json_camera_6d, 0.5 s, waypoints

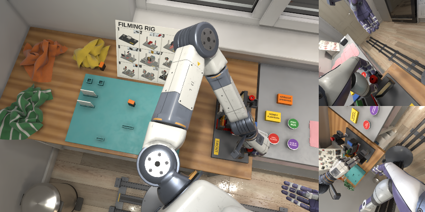R 458 282 812, -94 -33 7, 4 8 100, 96, tips 15 -12 123, 21 106 124, 4 106 125, -13 107 122, -28 104 102. L 365 174 967, 0 32 95, -91 -39 13, 26, tips 13 -26 124, 23 -67 125, 6 -67 125, -10 -43 56, -22 -42 51. Base. Camera 1139, 0 -31 -95
{"right": {"position": [0.458, 0.282, 0.812], "rotation": [0.331, -0.942, 0.060, 0.044, 0.079, 0.996], "gripper": 0.096, "thumb": [0.015, -0.012, 0.123], "index": [0.021, 0.106, 0.124], "middle": [0.004, 0.106, 0.125], "ring": [-0.013, 0.107, 0.122], "little": [-0.028, 0.104, 0.102]}, "left": {"position": [0.365, 0.174, 0.967], "rotation": [-0.411, 0.864, -0.291, -0.912, -0.391, 0.128], "gripper": 0.026, "thumb": [0.013, -0.026, 0.124], "index": [0.023, -0.067, 0.125], "middle": [0.006, -0.067, 0.125], "ring": [-0.010, -0.043, 0.056], "little": [-0.022, -0.042, 0.051]}, "base": [0.000, 0.000, 0.000]}

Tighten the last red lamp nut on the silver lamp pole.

{"right": {"position": [0.458, 0.282, 0.812], "rotation": [0.331, -0.942, 0.060, 0.044, 0.079, 0.996], "gripper": 0.096, "thumb": [0.015, -0.012, 0.123], "index": [0.021, 0.106, 0.124], "middle": [0.004, 0.106, 0.125], "ring": [-0.013, 0.107, 0.122], "little": [-0.028, 0.104, 0.102]}, "left": {"position": [0.365, 0.172, 0.967], "rotation": [0.563, 0.785, -0.258, -0.826, 0.536, -0.173], "gripper": 0.037, "thumb": [0.014, -0.021, 0.124], "index": [0.023, -0.073, 0.125], "middle": [0.006, -0.073, 0.125], "ring": [-0.010, -0.041, 0.064], "little": [-0.021, -0.039, 0.059]}, "base": [0.000, 0.001, 0.000]}
